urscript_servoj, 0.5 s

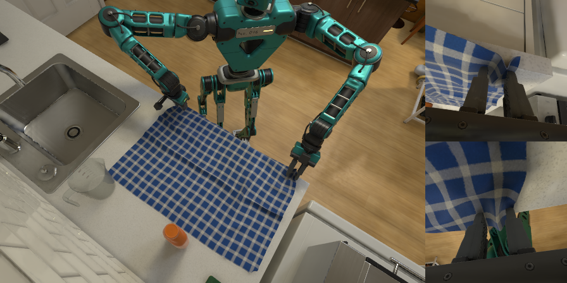R joints 43 102 -60 140 97 -74 -98, 214 -324 16, -16 16 -97, -72 -70 0, 28. L joints 99 24 -121 80 -89 31 -160, 612 60 19, 45 -38 -81, 64 77 0, 24. Torso joints 211. Camera 865 -345 933, -44 12 -89, 19 98 4
servoj([0.7491, 1.7882, -1.0557, 2.4354, 1.6941, -1.2861, -1.7031]) # right
rq_move(179) # right
servoj([1.7331, 0.4223, -2.1049, 1.4010, -1.5489, 0.5328, -2.7930]) # left
rq_move(189) # left
set_torso([0.211])

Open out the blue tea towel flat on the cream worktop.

servoj([0.7467, 1.7621, -1.0478, 2.4314, 1.6811, -1.2980, -1.6799]) # right
rq_move(238) # right
servoj([1.7325, 0.4124, -2.1102, 1.4065, -1.5643, 0.5297, -2.7660]) # left
rq_move(238) # left
